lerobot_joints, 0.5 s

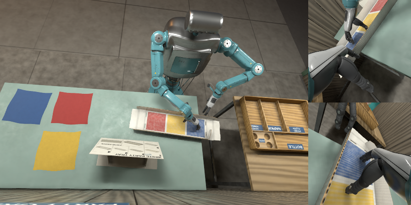R joints 56 0 -57 61 49 -55 -21, 548 78 815, 7 -1 -100, 43 90 2, 96, tips 16 -10 123, 21 106 124, 4 107 125. L joints 68 64 -91 129 36 -58 56, 396 213 850, -9 4 -99, -92 38 10, 96, tips 15 13 123, 21 -102 125, 4 -124 120. Torso joints 306. Base. Camera 960 -375 2076, -42 11 -90, 0 99 13
{"right_j1.pos": 56.5, "right_j2.pos": -0.3, "right_j3.pos": -57.5, "right_j4.pos": 60.6, "right_j5.pos": 48.9, "right_j6.pos": -54.7, "right_j7.pos": -21.1, "right_grip.pos": 100, "right_thumb_x.pos": 15.8, "right_thumb_y.pos": -10.2, "right_thumb_z.pos": 122.5, "right_index_x.pos": 21.4, "right_index_y.pos": 106.1, "right_index_z.pos": 124.0, "right_middle_x.pos": 4.1, "right_middle_y.pos": 106.8, "right_middle_z.pos": 125.4, "left_j1.pos": 67.6, "left_j2.pos": 64.1, "left_j3.pos": -90.5, "left_j4.pos": 129.3, "left_j5.pos": 36.1, "left_j6.pos": -57.8, "left_j7.pos": 56.1, "left_grip.pos": 100, "left_thumb_x.pos": 15.0, "left_thumb_y.pos": 12.6, "left_thumb_z.pos": 122.9, "left_index_x.pos": 21.0, "left_index_y.pos": -101.8, "left_index_z.pos": 125.5, "left_middle_x.pos": 3.8, "left_middle_y.pos": -124.0, "left_middle_z.pos": 119.6, "t1.pos": 305.9, "forward.pos": 0.0, "left.pos": 0.0, "turn_left.pos": 0.0}

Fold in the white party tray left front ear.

{"right_j1.pos": 56.0, "right_j2.pos": -1.0, "right_j3.pos": -58.1, "right_j4.pos": 57.8, "right_j5.pos": 49.4, "right_j6.pos": -54.7, "right_j7.pos": -22.4, "right_grip.pos": 90, "right_thumb_x.pos": 18.5, "right_thumb_y.pos": -7.1, "right_thumb_z.pos": 123.1, "right_index_x.pos": 21.4, "right_index_y.pos": 105.9, "right_index_z.pos": 124.4, "right_middle_x.pos": 6.8, "right_middle_y.pos": 97.8, "right_middle_z.pos": 127.4, "left_j1.pos": 66.6, "left_j2.pos": 71.0, "left_j3.pos": -90.8, "left_j4.pos": 127.6, "left_j5.pos": 38.9, "left_j6.pos": -50.7, "left_j7.pos": 50.1, "left_grip.pos": 100, "left_thumb_x.pos": 14.9, "left_thumb_y.pos": 12.5, "left_thumb_z.pos": 123.0, "left_index_x.pos": 21.1, "left_index_y.pos": -105.6, "left_index_z.pos": 123.9, "left_middle_x.pos": 4.2, "left_middle_y.pos": -107.1, "left_middle_z.pos": 125.3, "t1.pos": 305.1, "forward.pos": 0.0, "left.pos": 0.0, "turn_left.pos": 0.0}
